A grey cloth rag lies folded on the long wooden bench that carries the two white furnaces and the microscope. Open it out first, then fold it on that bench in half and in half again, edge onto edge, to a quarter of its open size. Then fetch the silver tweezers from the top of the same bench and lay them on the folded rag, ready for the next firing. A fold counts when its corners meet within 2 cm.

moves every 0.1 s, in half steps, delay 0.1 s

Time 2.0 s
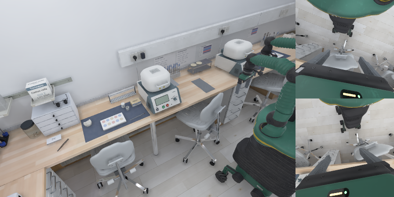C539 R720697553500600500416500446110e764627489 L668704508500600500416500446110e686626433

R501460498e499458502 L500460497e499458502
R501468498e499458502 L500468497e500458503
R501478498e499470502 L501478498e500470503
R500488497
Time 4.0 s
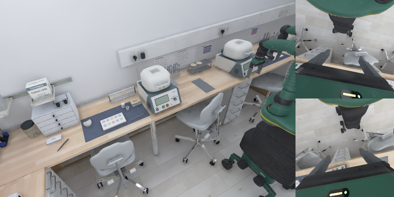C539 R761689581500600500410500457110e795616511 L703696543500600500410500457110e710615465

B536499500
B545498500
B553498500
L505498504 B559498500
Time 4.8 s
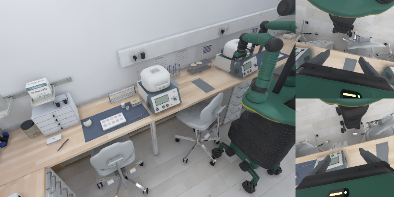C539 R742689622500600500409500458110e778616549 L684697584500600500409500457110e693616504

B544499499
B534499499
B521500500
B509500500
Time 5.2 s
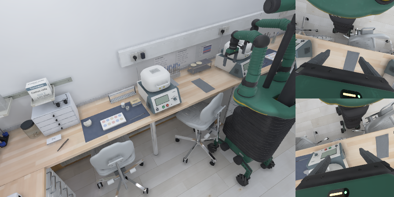C539 R734689639500600499409500458110e770616567 L677697601500600499409500458110e685615522

hold
hold
hold
hold
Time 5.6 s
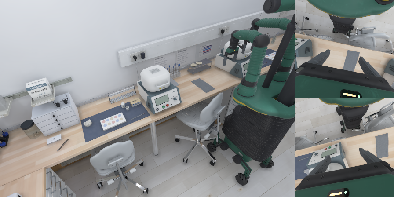C539 R734688638500600500409500458110e769616569 L677696601500600500409500458110e684615524

hold
hold
hold
L477532512500500500494
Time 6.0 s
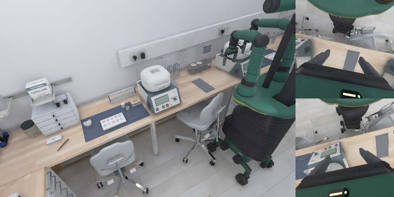C539 R734689639500600500409500458110e769616569 L676697602500600500409500458110e684616525

L453570530500500500488
L442584540
L440584538502500501495
L442582537
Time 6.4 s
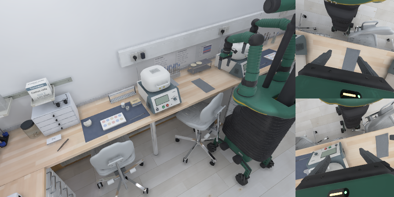C539 R734689639500600500409500458110e769616569 L667711608500600499409500458093e682617534

L443580535503500500494
L443582535
L442584537502500501494
L440582538
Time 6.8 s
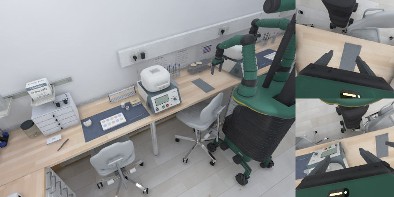C539 R734689639500600500409500458110e769616569 L655730616501600499410500457081e676622550

L442582537503500503495
L442582537
L442582537504500501494
L442582537
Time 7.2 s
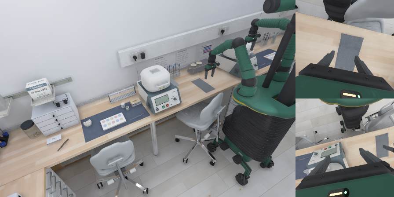C539 R734689639500600500409500458110e769616569 L642748625500600499410500457070e668632565

L444576534
L466546521
L489514506
hold
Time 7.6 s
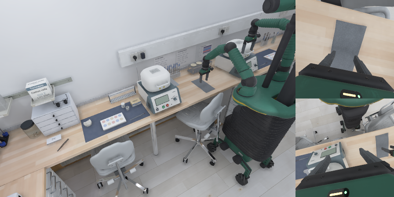C539 R734689639500600500409500458110e770616569 L633762630501600500410500457070e660645575

hold
hold
hold
hold
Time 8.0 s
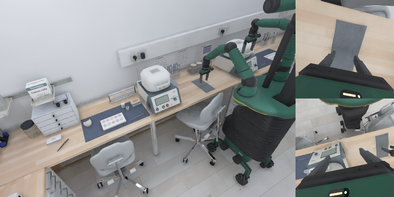C539 R734689639500600500409500458110e770616569 L633762630500600500409500457070e660644575

L501496498
L501494498
hold
hold
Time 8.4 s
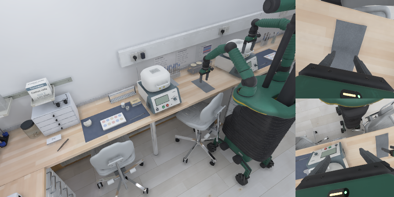C539 R734689639500600500409500458110e769616569 L633761631500600500409500457070e660644575

hold
L500536497
L498568499499500502500
L498558499
L500530500500500500500
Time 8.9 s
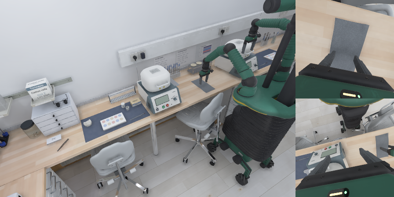C539 R734689639500600500409500458110e770616569 L633769630500600500409500457070e658649578

L500516497
L500514497
L501508498
hold
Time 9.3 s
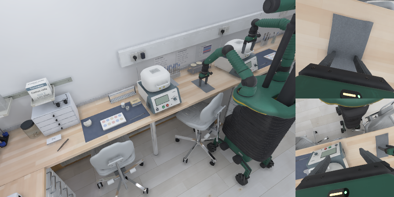C539 R734689639500600500409500458110e769616569 L633774631500600500409500457070e657652580

hold
hold
R500498500500502500494 L504504498500504500500
R501504496500516500500 L518504497500516500500
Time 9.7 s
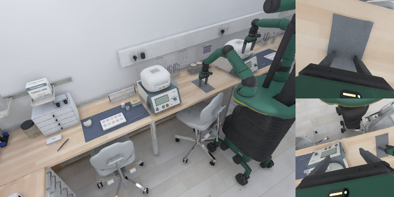C539 R734689639500600500409500458110e769616569 L633774631500600500409500457070e657652580

R504508493500530500492 L532504496500530500500
R505510491500536500500 L541504496500538500500
R505510491500538500494 L542504497500538500500
R505510491500538500500 L542504497497538500500
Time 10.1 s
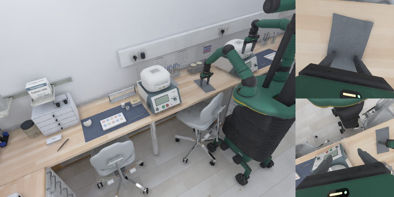C539 R735691638500600500403500475097e770616568 L637774630500600501403500475070e658650579

R504510493500536500494 L542504497497538500500
R504510493500536500500 L544504495500538500500
R505510491500538500493 L542504494500538500500
R506510490500538500500 L542504494500540500500
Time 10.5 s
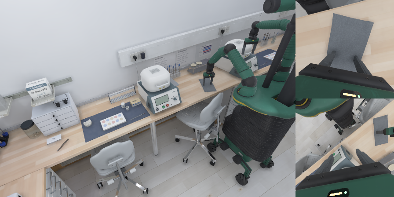C539 R735693636500600500400500503085e771616567 L646774630500600500400500503070e661649579

R505508491502536501494 L541504496499540502500
R504508493502536501500 L542504497499538502500
R505510491500536500494 L542504497498538499500
R505512491500536500500 L541504496500538500500
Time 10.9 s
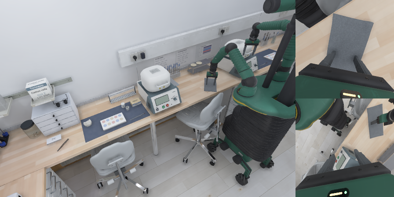C539 R736696635500600500405500532072e772615566 L654774630499600500405499531070e663648579

R504510493500538500493 L538504496500538500500
R505510491500538500500 L541504496500538500500
R505510491500536500494 L541504496499538502500
R505510491500536500500 L544504495499540502500
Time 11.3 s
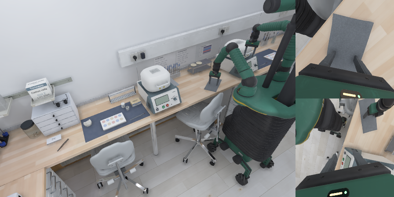C539 R737699633500600500418500557059e772615564 L662774630500600500417500556070e664647579

R505510491500536500493 L542504497500540500500
R504510493500536500500 L541504496500538500500
R504510493500538500494 L541504496500538500500
R505510491500538500500 L541504496500538500500
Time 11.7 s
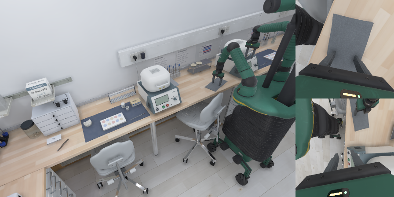C539 R738702631500600500437500577046e773615563 L671774630500600500437500577070e667647579

R502514491500534500500 L536500495500536500500
R485540493500520500500 L520480489500522500500
R466568494 L499460480500508500490
R457580495 L475456465
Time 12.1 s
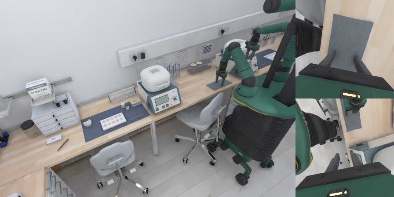C539 R738707630500600500457500590040e772615564 L678773629500600500457500590070e668645579

R456582493502500501500 L462464449501500498487
R456582493 L453474435
R457580495 L450482430500500500490
R457582495 L451486434
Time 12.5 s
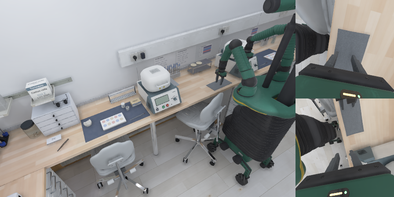C539 R728726629500600499457501590040e765617574 L670766619500600501457499590050e665637569

R457582495 L458490445497500500500
R460578497 L472494460
R461574496500498500500 L483498474496500499500
R463572497497498500500 L493502486
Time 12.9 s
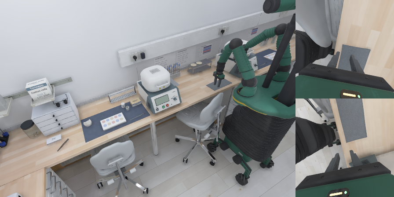C539 R719744629501600499457501590040e756622585 L661764607500600501457500590040e661632561

R463572497 L500504494496500499500
R463572497499500502500 L501506498
R467568495500500500500 L501504498498500499500
R479540497500500500500
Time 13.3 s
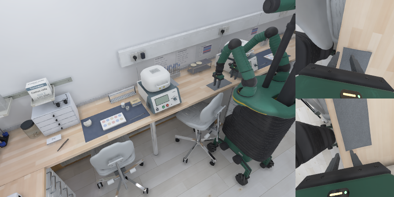C539 R711760628502600497457503590040e744630596 L660765606501600498457502590040e660633562

R493512499
L503498497
hold
hold
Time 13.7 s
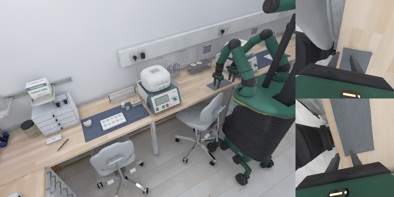C539 R708766628502600497457504590040e740634598 L660766606501600498457503590040e660633562

R501498498
R503496497
R503494497
hold
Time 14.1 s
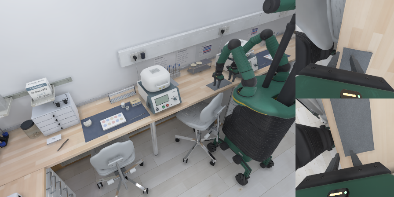C539 R708766628502600497457504590040e740633598 L660766606501600498457503590040e660633562

hold
hold
R497524503500496500500 L501522496497498500500
R492548506500494500500 L501544493497496500500
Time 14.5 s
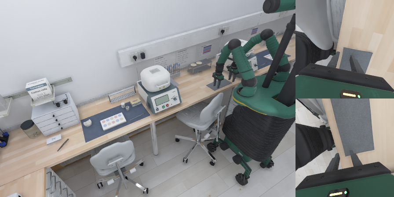C539 R708766628502600497457503590040e740633598 L660766606501600497457503590040e660633562

R495540506 L498538496
R499520502 L498518499
R503508497 L501508496
R503506497502500501490 L503506497502500501490
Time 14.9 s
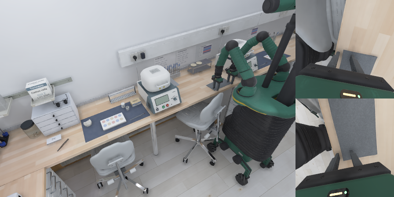C539 R707774629502600497455504589040e736639602 L660774605502600496455504589040e658638567

R500504503 L500502503
R498502506500500500485 L499502507500500500488
R496502510 L496502510
R496502510497500500490 L496500510498500499490
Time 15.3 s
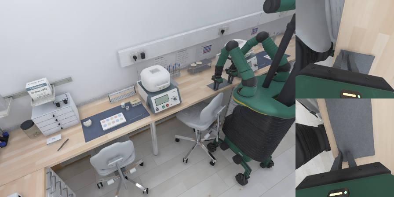C539 R707774630502600497455503589020e736640603 L660774606501600497455503589020e658638568

R495502512 L496502510
R495502509500500500495 L495502509500500500495
R495502509500500500495 L495502512500500500495
R495502509 L496502510
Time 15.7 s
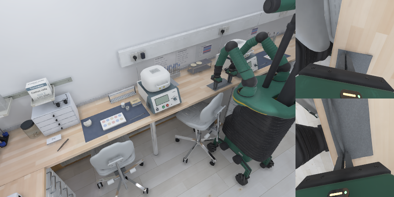C539 R705774632501600497455503589007e736641604 L658774608501600496455504589003e657640569

L496502507
R499500504 L497500503
R500490503 L500488500
R499474504 L499474502
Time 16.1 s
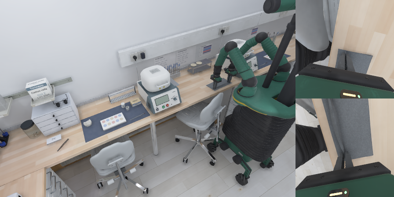C539 R705774633502600497455504589007e735641605 L658774609501600496455504589003e657640569

R496454507504500501500 L496454507504500501500
R495444512507500504500 L495442512507500504500
R496460507 L498460506
R502484501
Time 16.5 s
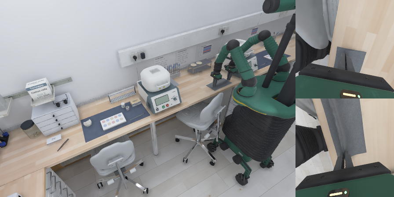C539 R704765635500600500455500589007e738636601 L657765611500600499455500589003e658635564

L500498503
hold
hold
hold
